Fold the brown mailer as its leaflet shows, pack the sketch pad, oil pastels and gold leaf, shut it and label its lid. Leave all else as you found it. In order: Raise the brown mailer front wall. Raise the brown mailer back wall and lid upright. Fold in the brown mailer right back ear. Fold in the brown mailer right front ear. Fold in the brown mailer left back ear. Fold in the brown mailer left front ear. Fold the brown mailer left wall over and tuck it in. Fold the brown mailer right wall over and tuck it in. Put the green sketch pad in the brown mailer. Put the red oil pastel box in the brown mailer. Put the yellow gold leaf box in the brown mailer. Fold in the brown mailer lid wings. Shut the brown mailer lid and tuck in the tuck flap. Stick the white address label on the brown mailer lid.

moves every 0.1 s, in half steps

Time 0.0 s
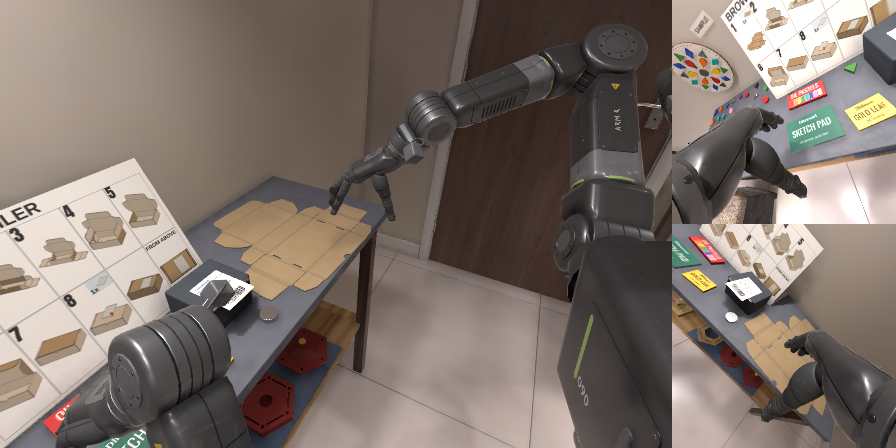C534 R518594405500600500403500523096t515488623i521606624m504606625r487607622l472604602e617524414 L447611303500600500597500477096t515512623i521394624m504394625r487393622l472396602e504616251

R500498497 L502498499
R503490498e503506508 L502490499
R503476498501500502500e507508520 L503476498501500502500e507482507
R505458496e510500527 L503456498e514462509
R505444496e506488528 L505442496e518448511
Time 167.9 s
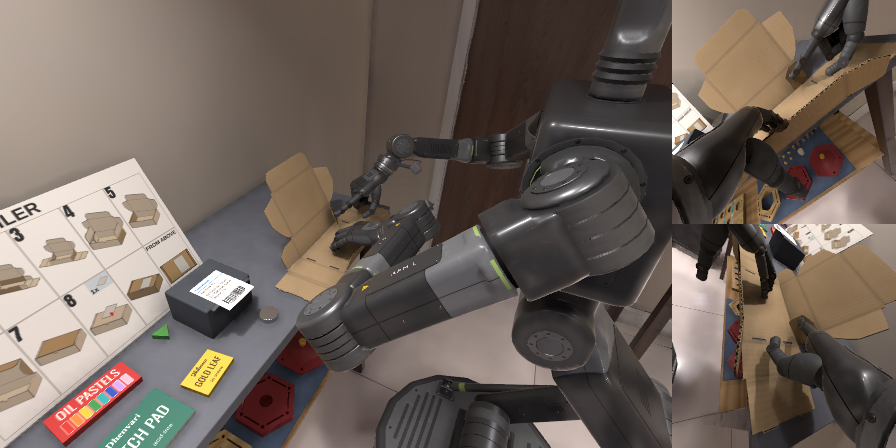C534 R526639474493600495414491450005t555574595i524649590m505540564r490537559l476537554e626596494 L520639426485598515579522443096t515512623i521394624m504393625r487393621l472395602e506601336

Rt499499501i494503494
Ri502503496
Ri511500501
Rt500500499i511497504 Lm500505502
Rt501500499i511491511
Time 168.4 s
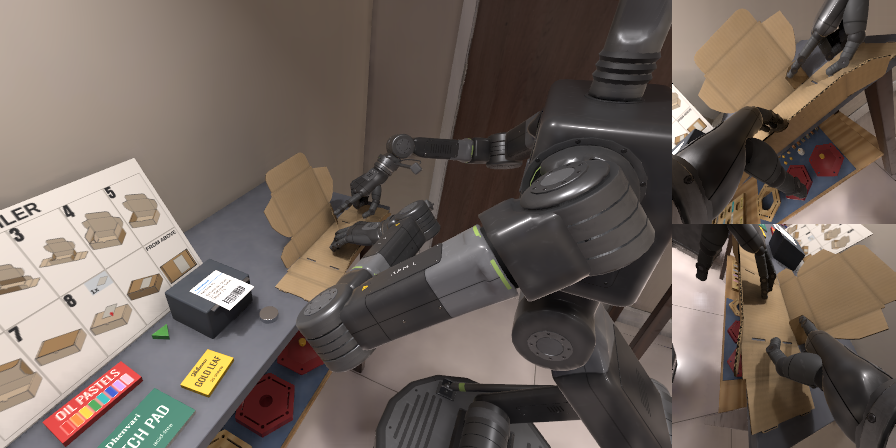C534 R526639474492600495414491450007t554573596i528650588m505540564r490537559l476537554e626596494 L520639426485598515579521443096t515512623i521394624m504394625r487393621l472395602e506601336

Rt501501499i508489513
Ri503489512
Rt501501499i494491510
Rt501500499i488496505
Rt501500499i489504497
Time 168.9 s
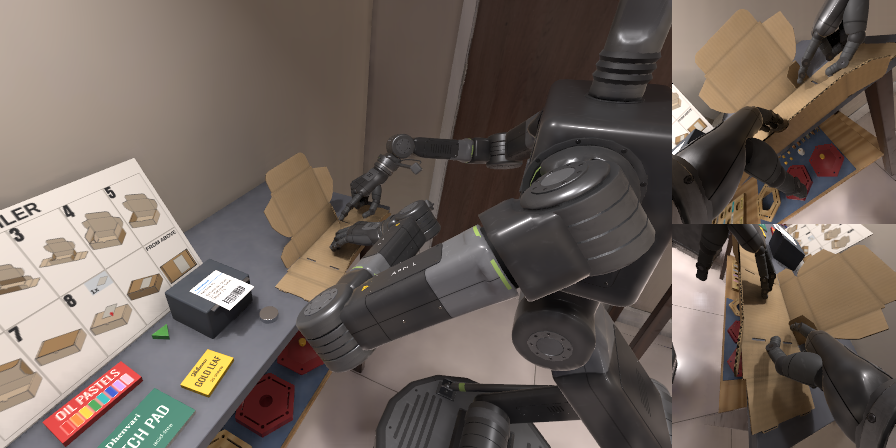C534 R526639474492600495414491450000t556574594i529635605m505540564r490537559l476537554e626596494 L520639426484598515579522443096t515512623i521394624m504394625r487393621l472395602e506601336

Rt501500499i490511488
Rt501500499i492510488
Rt501500499i497507490 Lm499504501
Rt500500501i505505493
Rt498500502i512502497
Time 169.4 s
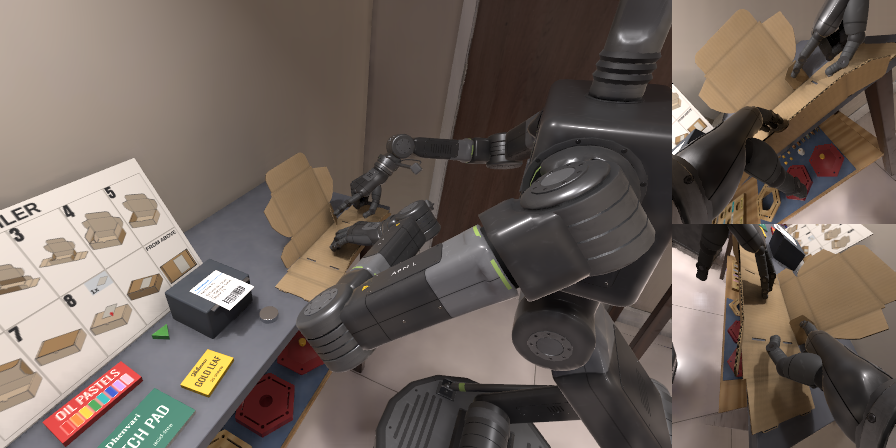C534 R526639474492600495414491450005t557574593i520647591m505540564r490537559l476537554e626596494 L520639426484598515579522443096t515512623i521394624m504394625r487393621l472395602e506601336

Ri511497503
Rt498499502i511491510
Ri507492509
Ri500495506
Ri491497505
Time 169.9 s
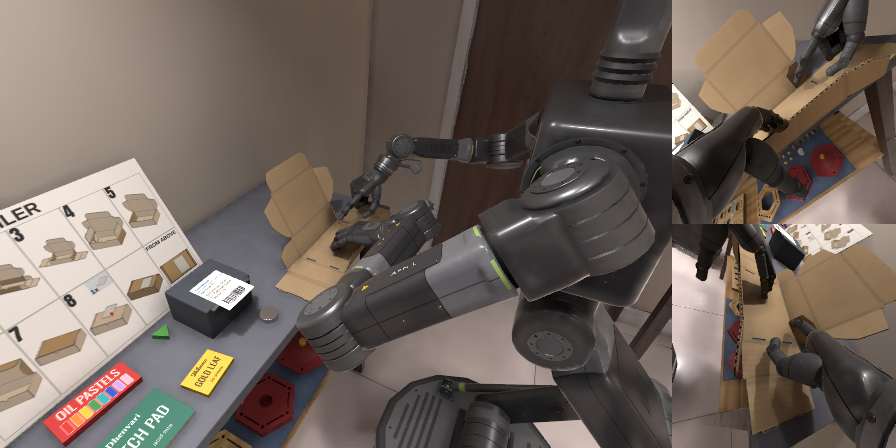C534 R526639474492600495414491450001t554573596i535640600m505540564r490537559l476537554e626596494 L520639426484598515579522443096t515512623i521394624m504394625r487393621l472395602e506601336

Rt500500499i488499503
Ri489502498
Rt501501499i489506492
Ri493505494 Lm500504501
Rt501501499i500505494
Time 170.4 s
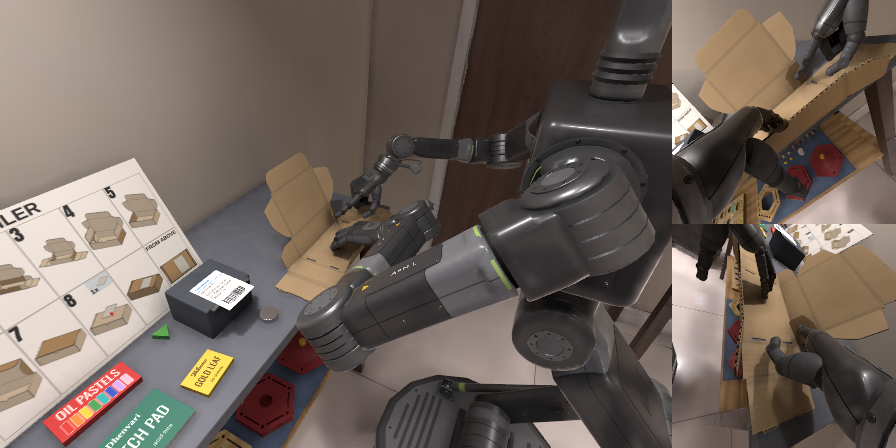C534 R526639474492600495414491450002t555574595i518642599m505540564r490537559l476537554e626596494 L520639426484598515579522443096t515512623i521394624m504394625r487393621l472395602e506601336

Rt501500499i510504495
Rt501500499i512504495
Rt501500499i512503494
Rt501500499i511502495
Rt500500501i506500499
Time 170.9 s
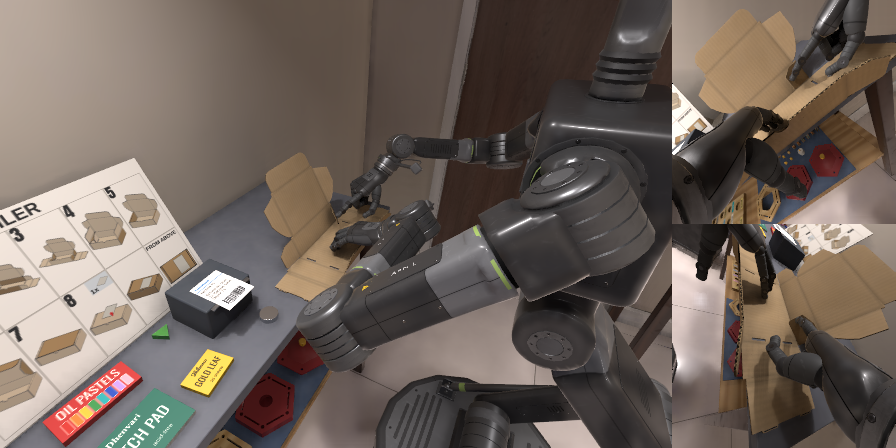C534 R526639474492600495414491450004t557574593i534647591m505540564r490537559l476537554e626596494 L520639426484598515579522443096t515512623i521394624m504394625r487393621l472395602e506601336

Rt498500502i497495506
Ri487492511
Rt498499501i487492510
Rt499499501i488494506
Ri491498502
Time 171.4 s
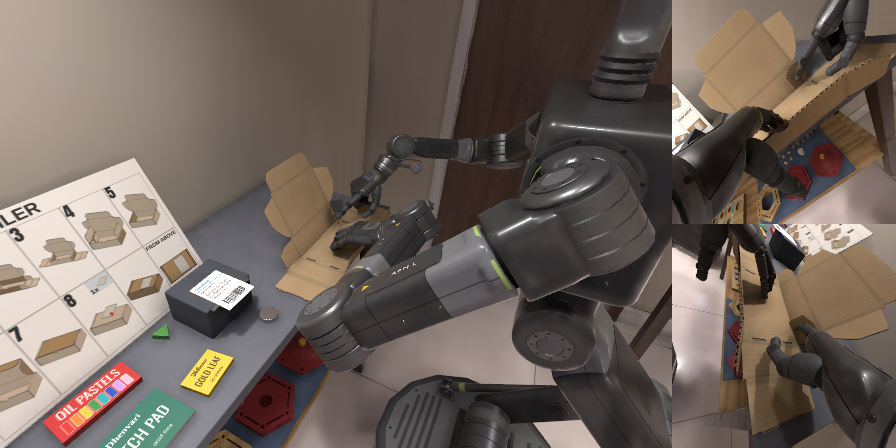C534 R526639474492600495414491450001t554574596i522638602m505540564r490537559l476537554e626596494 L520639426484598515579522443096t515512623i521394624m504394625r487393621l472395602e506601336

Ri496502498
Rt500500499i505506495
R500498500t501500499i513510489
R506498505500498500500t501501499i513508490
R514496512500496500500i512503494
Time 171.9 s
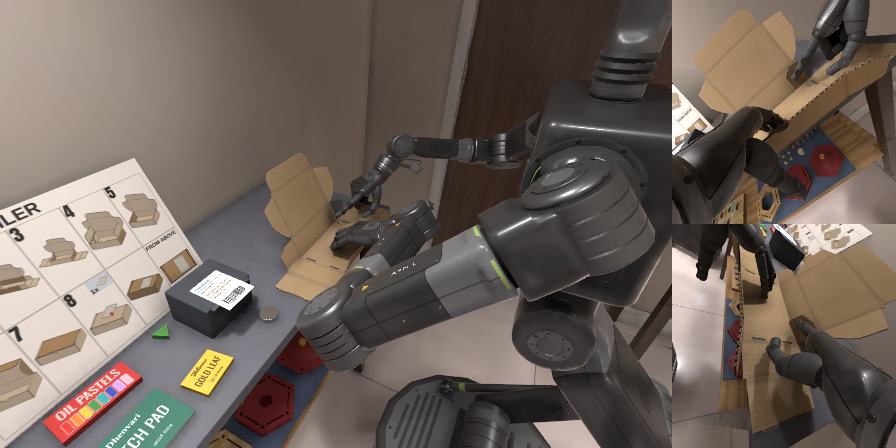C534 R526639475492600495414491450005t555574595i530647593m505540564r490537559l476537554e626595494 L520639426484598515579522443096t515512623i521394624m504394625r487393621l472395602e506601336

R522496521500492500500t501501499i508503494
R527494527502490499500t501500499i500501499
R530494530502488499500t501500499i493496506
R530490530502486499500t501500499i491496507
R531490532500484497500t501500499i494496505
